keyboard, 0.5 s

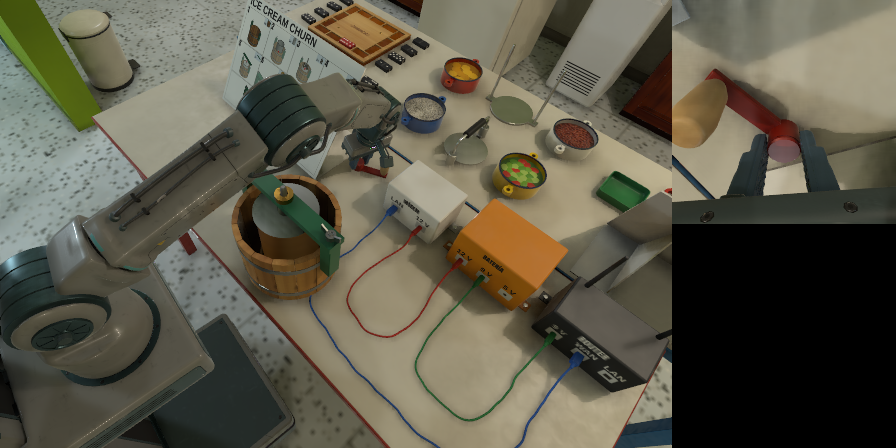R 90 761 691, -10 97 21, -88 1 -47, 27. Base. Camera 786, 3 84 54, 100 -4 0

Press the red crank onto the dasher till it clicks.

> a11 r42 s18 e2 x27
